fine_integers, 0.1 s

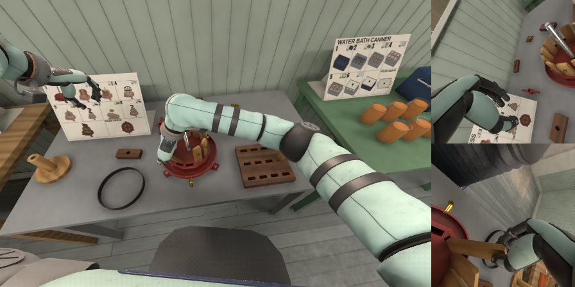R 380 197 203, 40 39 -83, -91 29 -30, 7, tips 13 30 104, 20 49 105, 6 49 105. L 437 386 366, 7 19 -98, -93 37 0, 27, tips 13 -20 104, 20 -59 105, 5 -59 105. Base. Camera 112 9 645, 59 5 -81, 7 -100 0
38004,19698,20307,-15851,19965,763,702,1257,2958,10394,1959,4927,10506,555,4913,10492,43651,38611,36584,-16623,24570,1791,2659,1282,-1972,10426,1969,-5919,10536,490,-5863,10488,0,0,0

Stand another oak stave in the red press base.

38095,19769,19725,-16362,19934,564,0,1311,4356,9896,1808,4157,10199,477,4244,10190,43646,38576,36596,-16617,24562,1800,2637,1292,-1951,10428,1967,-5926,10534,487,-5868,10484,2,8,0
